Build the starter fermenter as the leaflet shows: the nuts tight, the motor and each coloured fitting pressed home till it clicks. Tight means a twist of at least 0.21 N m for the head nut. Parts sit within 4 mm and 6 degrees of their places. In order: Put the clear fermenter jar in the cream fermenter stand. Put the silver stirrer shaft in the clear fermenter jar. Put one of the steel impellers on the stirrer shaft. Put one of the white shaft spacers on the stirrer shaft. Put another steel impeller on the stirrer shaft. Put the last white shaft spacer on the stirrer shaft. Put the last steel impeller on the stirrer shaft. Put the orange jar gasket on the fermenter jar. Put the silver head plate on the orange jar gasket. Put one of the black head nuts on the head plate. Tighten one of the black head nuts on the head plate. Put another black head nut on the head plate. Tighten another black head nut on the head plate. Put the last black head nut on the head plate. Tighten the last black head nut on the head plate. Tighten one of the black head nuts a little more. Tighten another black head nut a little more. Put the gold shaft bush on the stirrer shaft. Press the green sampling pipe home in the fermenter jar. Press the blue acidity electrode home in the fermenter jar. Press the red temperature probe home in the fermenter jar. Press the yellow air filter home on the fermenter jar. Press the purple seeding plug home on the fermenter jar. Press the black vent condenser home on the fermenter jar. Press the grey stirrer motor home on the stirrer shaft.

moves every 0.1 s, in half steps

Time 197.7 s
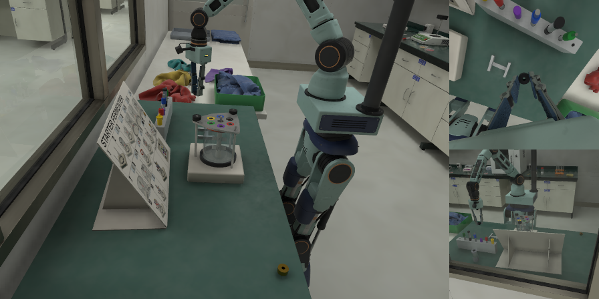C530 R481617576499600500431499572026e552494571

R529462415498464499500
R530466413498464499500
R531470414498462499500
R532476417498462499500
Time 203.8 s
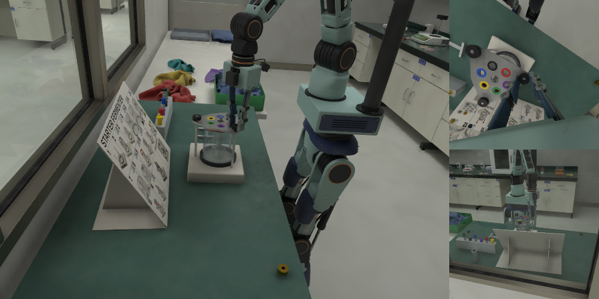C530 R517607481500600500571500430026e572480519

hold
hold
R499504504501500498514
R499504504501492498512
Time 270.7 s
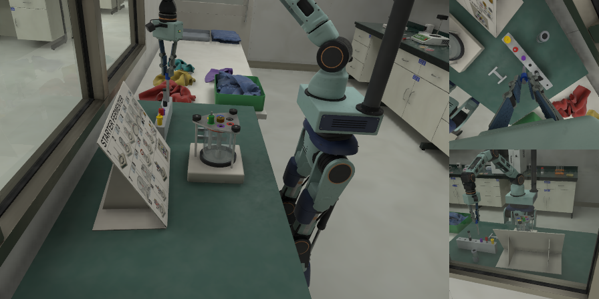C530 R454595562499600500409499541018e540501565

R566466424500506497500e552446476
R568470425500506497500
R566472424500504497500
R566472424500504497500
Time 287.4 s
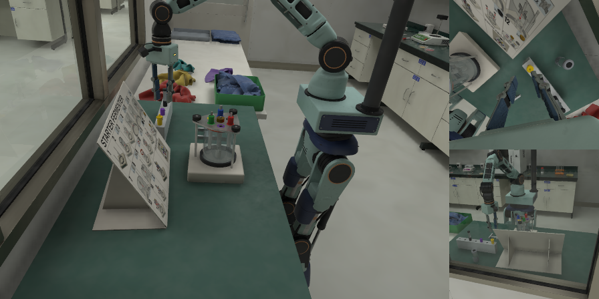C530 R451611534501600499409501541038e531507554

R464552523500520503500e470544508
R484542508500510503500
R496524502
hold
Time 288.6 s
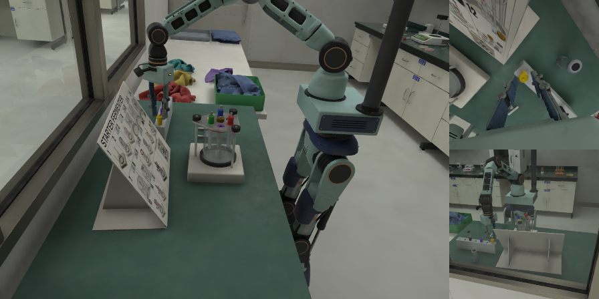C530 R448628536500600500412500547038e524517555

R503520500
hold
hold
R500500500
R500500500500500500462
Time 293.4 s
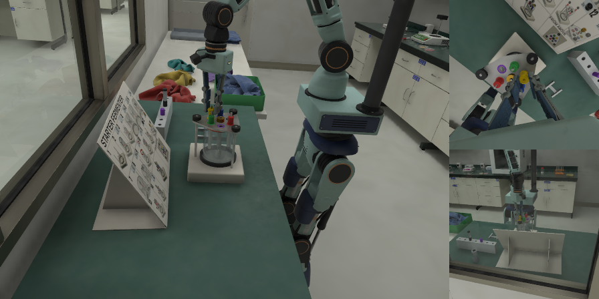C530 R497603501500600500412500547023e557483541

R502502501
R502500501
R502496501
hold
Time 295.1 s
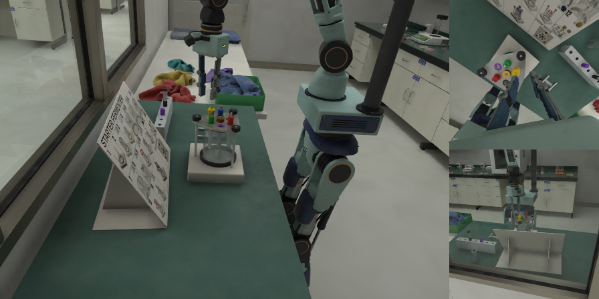C530 R492591507500600500418500557032e562481542

R435514577498536499500
R430534581500536500500
R429542579500536500500
R432544575502536501500
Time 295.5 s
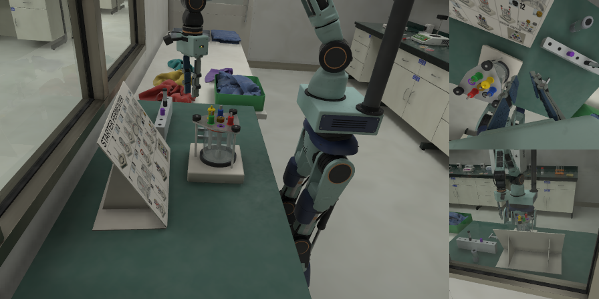C530 R477599524501600499437501577032e552487547

R432546579502536501500
R431542576500536503500
R429540575500536503500
R432536575502536501500e451550527
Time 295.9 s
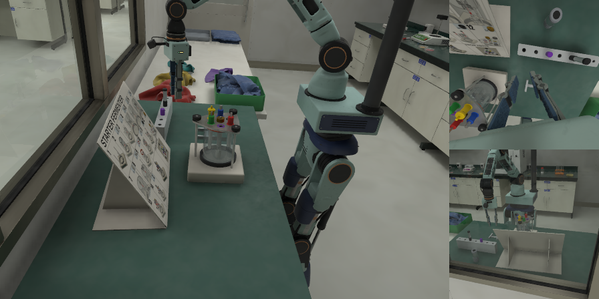C530 R462608541501600499460501592032e540497552

R434538578502538501500
R438544574500536503500
R446550562500532503500
R464548541500522503500
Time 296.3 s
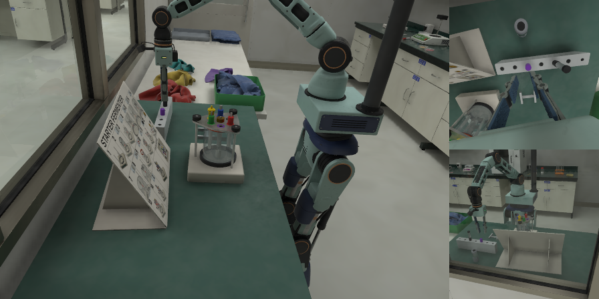C530 R450617556501600499485501599032e530509557

R482540522500512503500
R494520508
R499504502502502501500
hold
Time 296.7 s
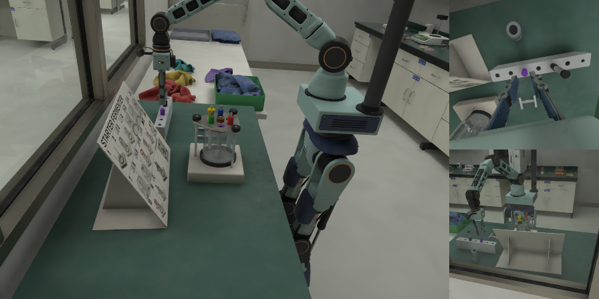C530 R448621558500600500488500599032e527513558

hold
hold
hold
R501520498
R501540498
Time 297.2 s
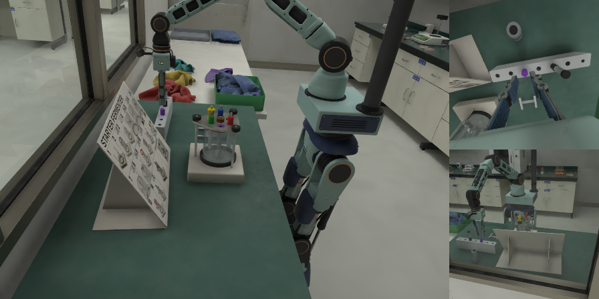C530 R448623558500600500488500599032e527514558

R500542500
R499534502
R499524502
R500516500
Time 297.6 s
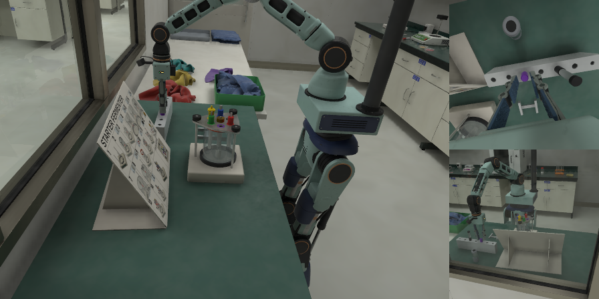C530 R448630558500600500488500599032e525518559

R500508500
hold
hold
R500500500500500500468
hold
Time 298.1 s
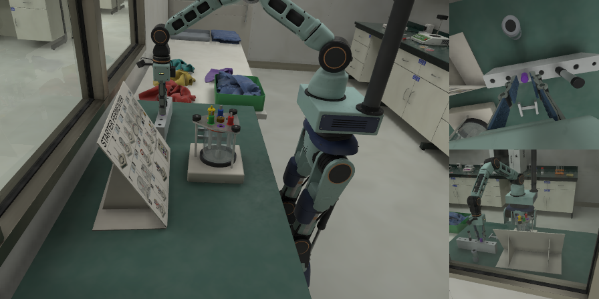C530 R448632558500600500488500599032e524518559

hold
hold
hold
hold
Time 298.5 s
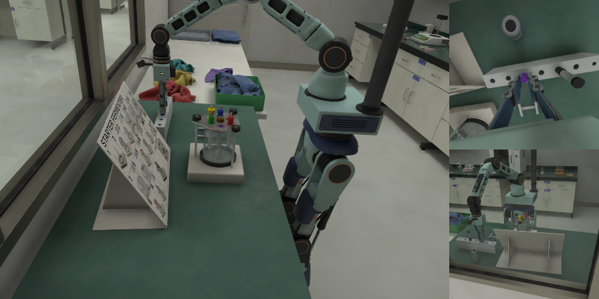C530 R448632558500600500488500599018e524518559

hold
hold
R500478500
R499452502
R503428500
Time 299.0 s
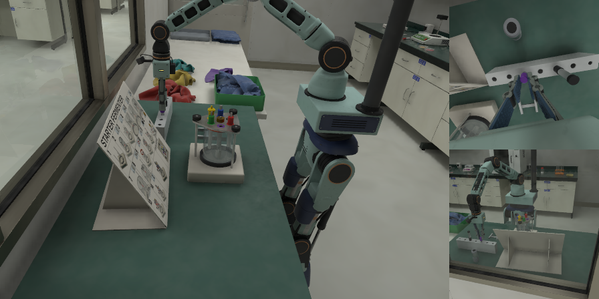C530 R448627558500600500488500599018e526516558

R507418493
R517410476
R530410458
R542416444
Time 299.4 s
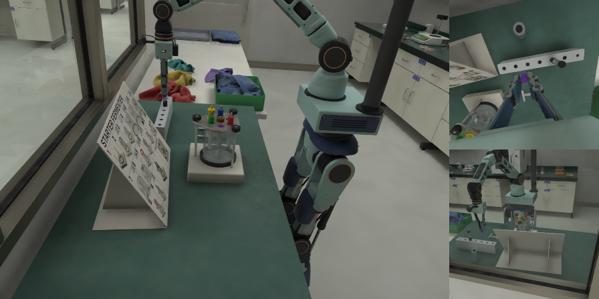C530 R452608553499600500488500599018e533504555

R552430437
R560444432
R565454426
R566464424
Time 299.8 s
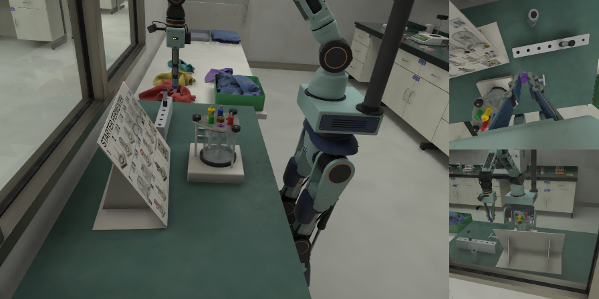C530 R465594538499600500488500599017e546491548

R566472422e549464479
R568474418
R570474419
R568472416
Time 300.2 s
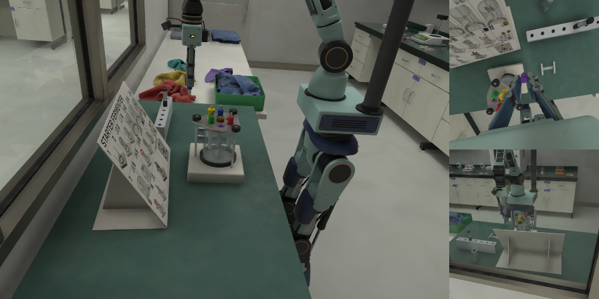C530 R479588520499600500488500599017e557484542

R564474418
R562478419
R565484419
R568492416
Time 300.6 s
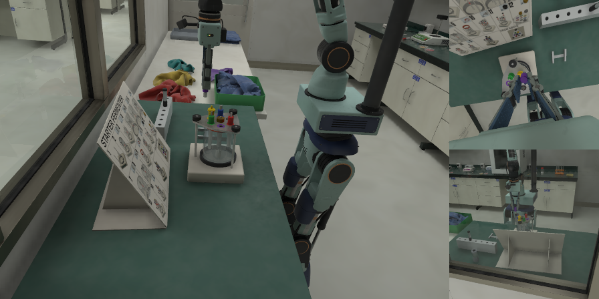C530 R493584503499600500488500599017e567479537

R568506416
R555536433
R536560459
R517560483
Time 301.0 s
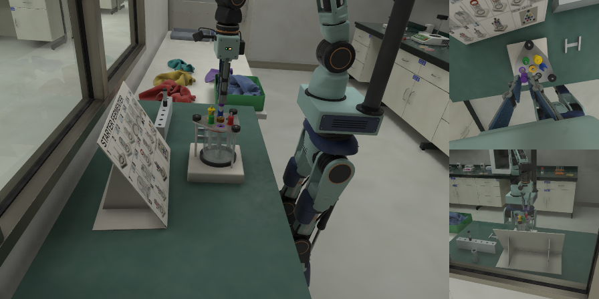C530 R505590488500600501488499599017e568479532

R502546497
R499524502
hold
R500500500
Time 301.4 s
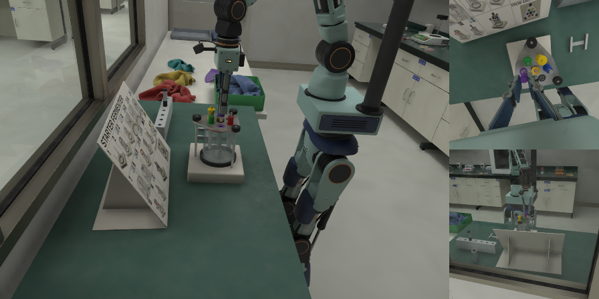C530 R505597488500600500488500599017e565480532

hold
R500500500
hold
R500504500
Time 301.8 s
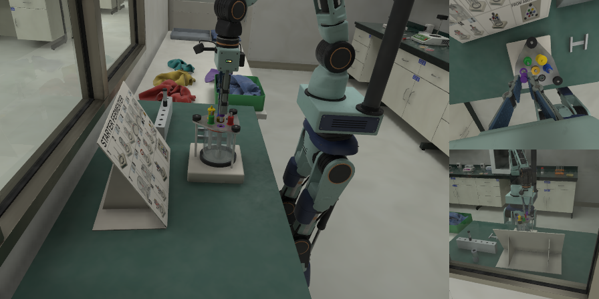C530 R506597488500600500488500599017e565480532

R500514497
R500520497
R500522497
R500518500
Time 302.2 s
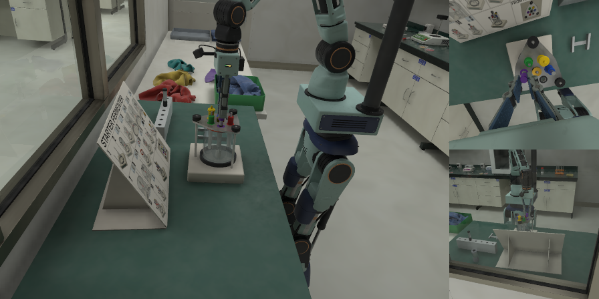C530 R505600487500600500488500599017e563481531

R500516500
R499514502
R499514502
R500516500
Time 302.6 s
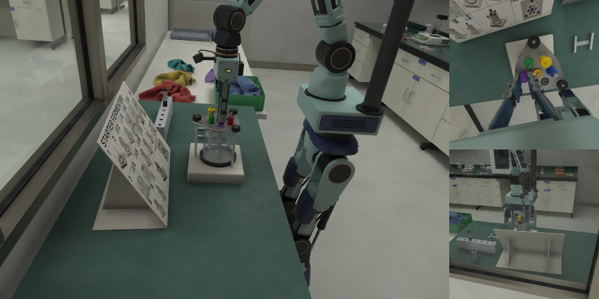C530 R505604487500600500488500599017e561482531

R501516498
R501512498
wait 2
R500504497
R500502497
R500500497
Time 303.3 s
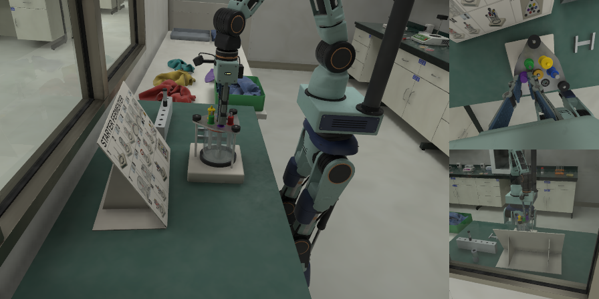C530 R505605487500600500488500599017e560482530

R500498497
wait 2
R501500498
R501502498500500500514
R502502497500500500508
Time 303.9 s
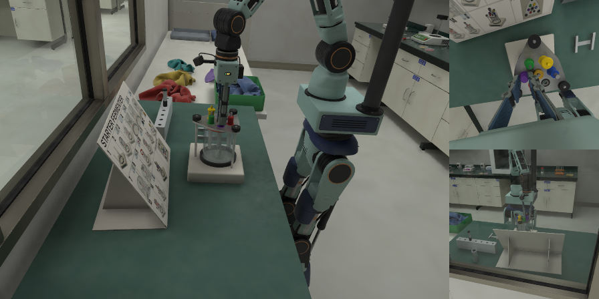C530 R506606487500600500488500599025e561482530

hold
hold
hold
hold
R500476503
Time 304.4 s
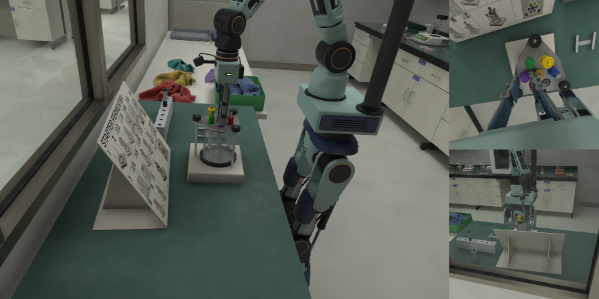C530 R506605487500600500488500599026e560482530

R498450506
R494432513
R484430523500504500507
R467450550500508500500
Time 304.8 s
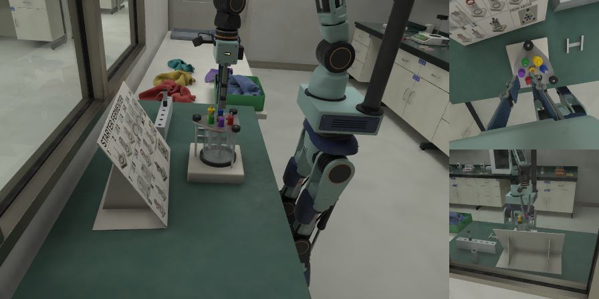C530 R503591491499600500490500600032e568479533

R452478578500508500500
R445500591501508498500
R442512591501510498500
R439518592500510500500
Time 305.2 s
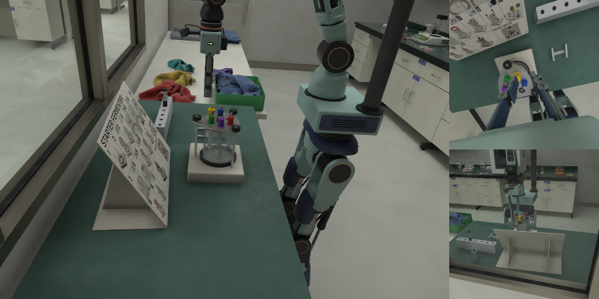C530 R491591510500600500497500600033e565480537

R437518592500510500500e460520533
R437518592502510501500e458522534
R439518592502510501500
R443518594502510501500
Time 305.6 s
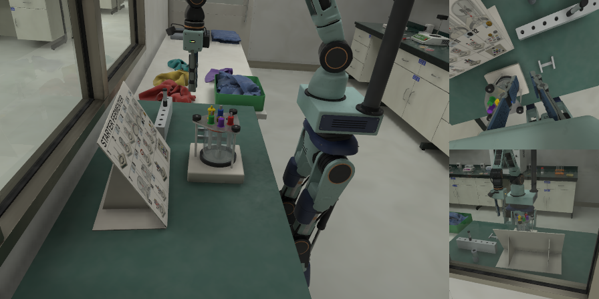C530 R478595531500600500505500600033e556485545

R446518594502510501500
R445516591500510503500
R443516590500510503500
R443516587502508501500
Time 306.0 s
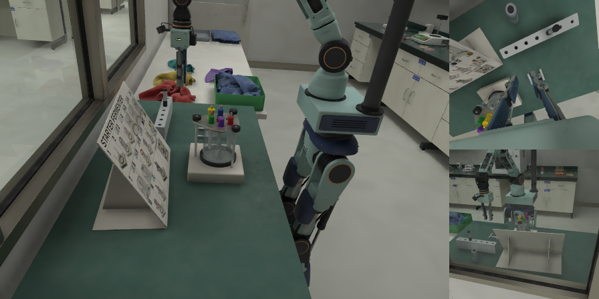C530 R466599551500600500512500599033e547491552

R445516588502508501500
R446514589500510500500
R448514593499510502500
R450522587500510503500
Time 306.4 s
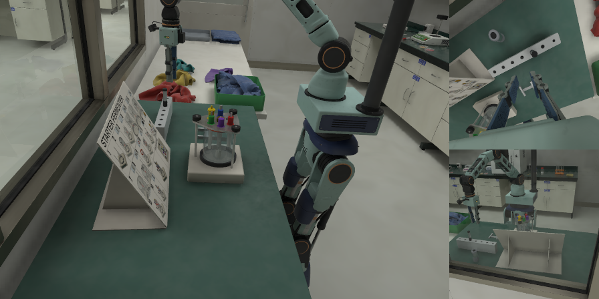C530 R454602571500600499519501598033e537502560

R454528575502508501500
R468534548502506501500
R480536528
R493520510
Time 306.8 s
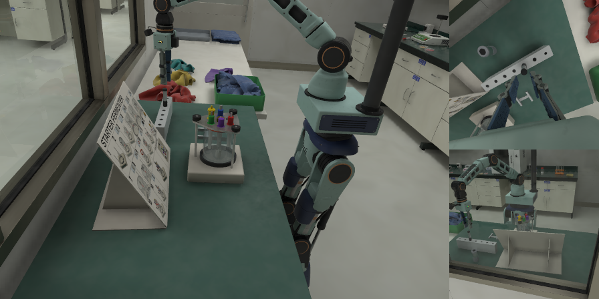C530 R448609580500600499522501597033e530512565

R496506502
hold
hold
R500526500
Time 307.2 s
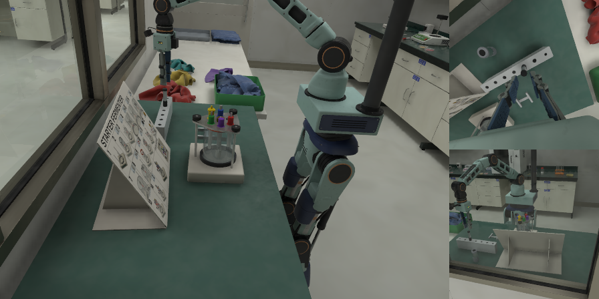C530 R448610580500600500522500597033e530512565

R497552500
R496568499
R496566499
R500562500
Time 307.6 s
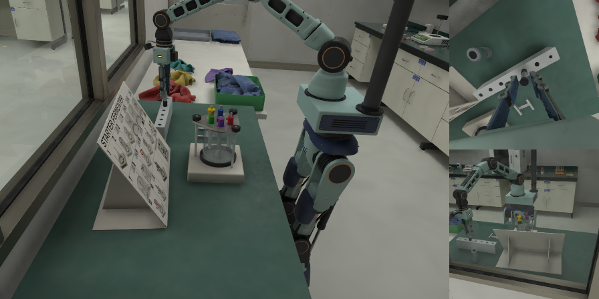C530 R447624580500600500522500597033e527518566

R502552501
R502538501
R500526500
hold
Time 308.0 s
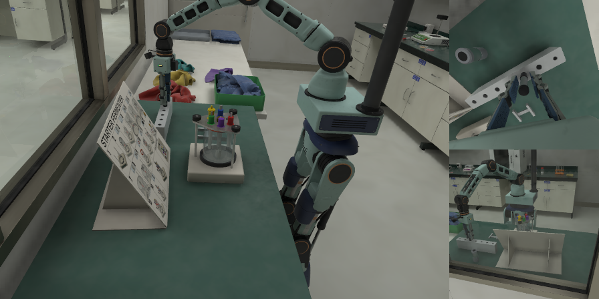C530 R447631581500600500522500597033e525522566

hold
R500498500
R500500500500500500467
hold
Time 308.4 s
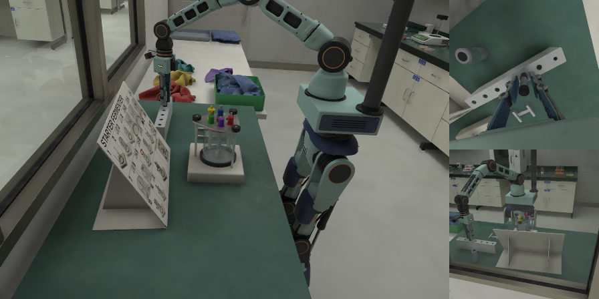C530 R447631581500600500522500597026e525522566

hold
hold
hold
hold
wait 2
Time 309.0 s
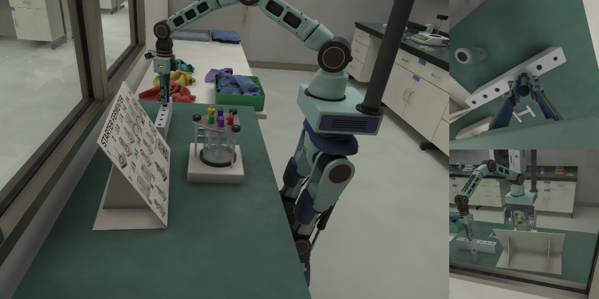C530 R447631581500600500522500597017e525522566

R500478500
R500456500e515478503
R506438495500504500500
R516436482500508500500
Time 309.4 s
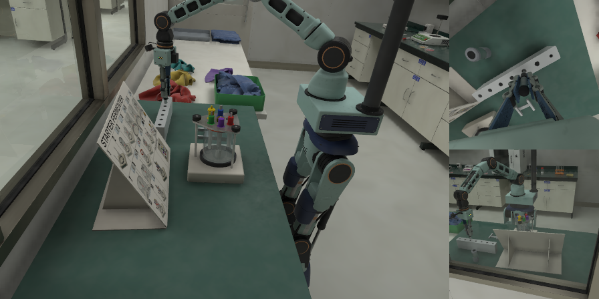C530 R448622580499600500524500597017e527518566

R530438458500512500500
R548444436501516498500
R558452429500518497500
R565458426498518499500
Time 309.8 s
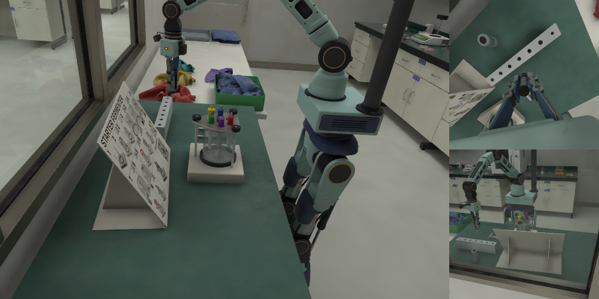C530 R459610566499600500536500593017e536503559

R567462427498518499500
R565466426500518497500
R565466426500518497500
R565464426500518497500
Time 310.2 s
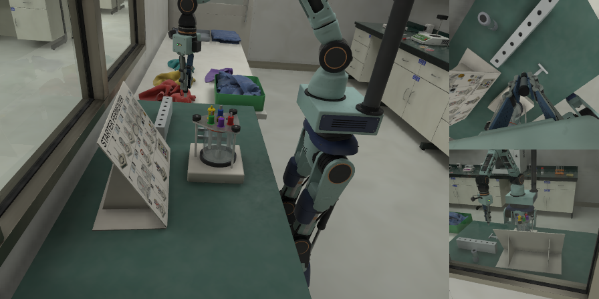C530 R473602550499600501548500588017e548490550

R566462424498518499500
R564462420498518499500
R560462422500518497500
R557462423500518497500
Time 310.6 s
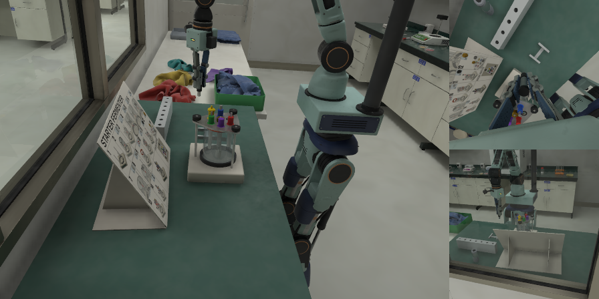C530 R487594533499600501560500580017e562481542

R559462424498518499500
R563464425498518499500
R565464426500518497500
R563468425500518497500
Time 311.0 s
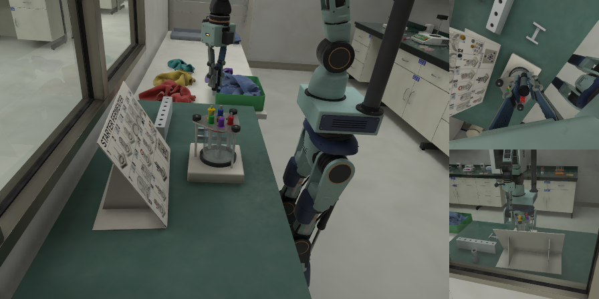C530 R500586517499600501570500571017e575476537

R563478422498518499500
R563494425498518499500
R552528441498516499500
R533560460498512499500
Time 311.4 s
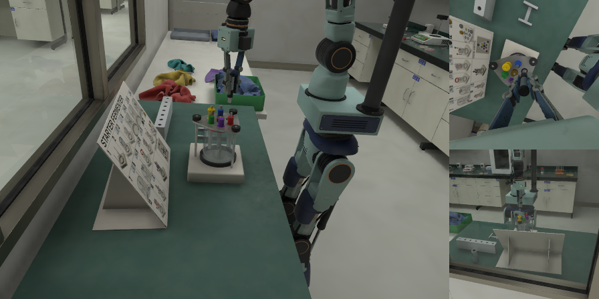C530 R512589502499600500579500561017e582475534

R516564482
R502544497500502500500
R499522502
hold
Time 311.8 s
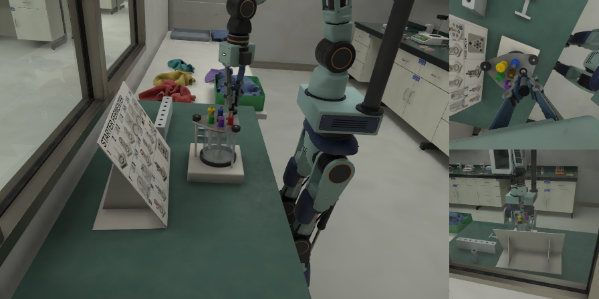C530 R513597501500600500580500560017e577476533

hold
hold
R497508500
R497518500
R498522499
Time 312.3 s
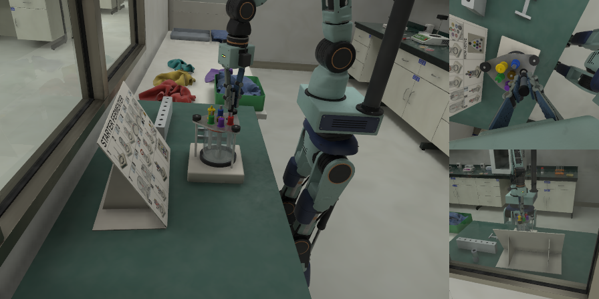C530 R513599501500600500580500560017e576476533

R500518497
R500516497
R500516500
R498516499
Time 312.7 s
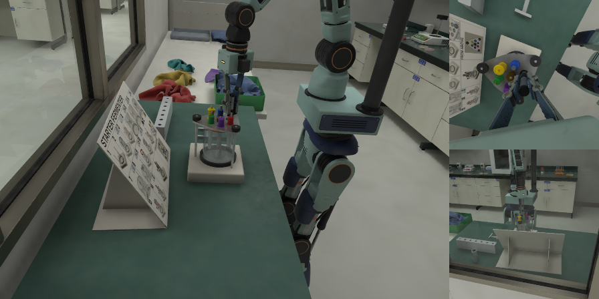C530 R513603501500600500580500560017e573477532

R500516500
R500516500
R500514500
R500510500
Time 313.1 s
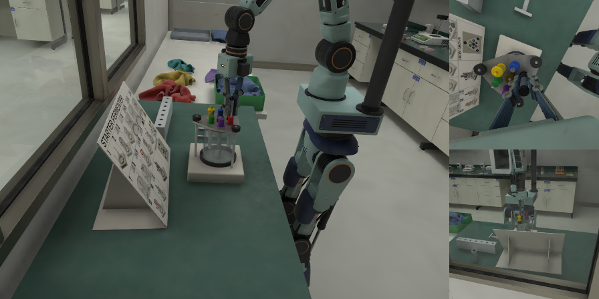C530 R513605501499600500580500560017e571478532

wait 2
R498506499
R497504500
R499500502
R500496500
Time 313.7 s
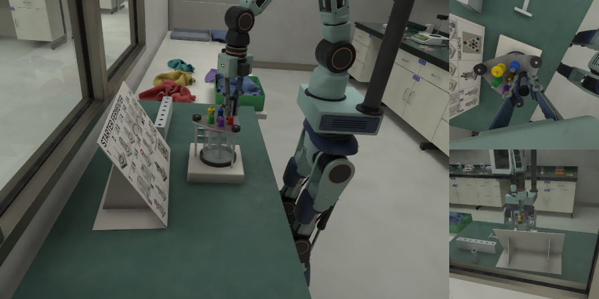C530 R513605501499600500580500560017e572478532

hold
hold
R499498502
R500500503500500500515
R500502503500500500508
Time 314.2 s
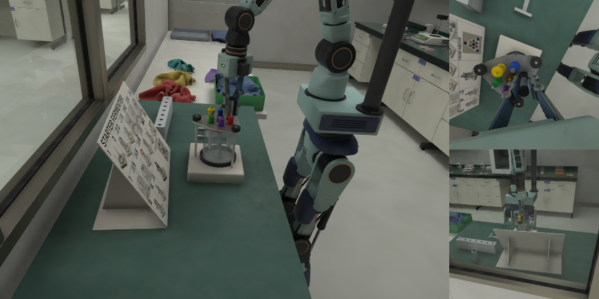C530 R513605501499600500580500560026e572478532

hold
hold
hold
hold
R501478498
